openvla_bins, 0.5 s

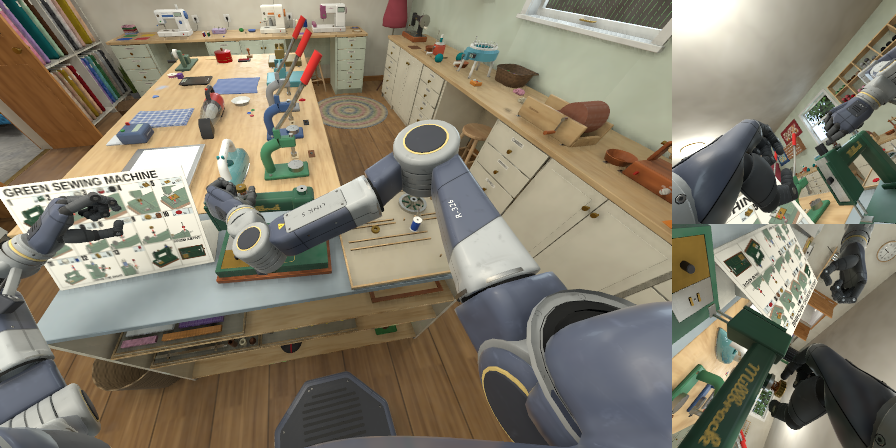R -232 -83 542, 3 -64 77, -100 -2 2, 21, tips 16 21 124, 15 70 125, 7 44 71, -10 41 63, -22 39 57. L -451 -21 478, 68 -20 71, -29 81 51, 12, tips 17 -28 106, 17 -66 108, 6 -43 74, -10 -40 66, -21 -39 59. Base. Head -11 50. Camera 625, 0 -64 -77

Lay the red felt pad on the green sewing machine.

128 128 127 128 128 128 62 128 131 128 128 126 128 127 128 130 128 128 130 129 128 130 128 128 127 128 128 128 31 128 128 128 128 128 128 128 128 128 128 128 128 128 128 128 128 128 128 128 128
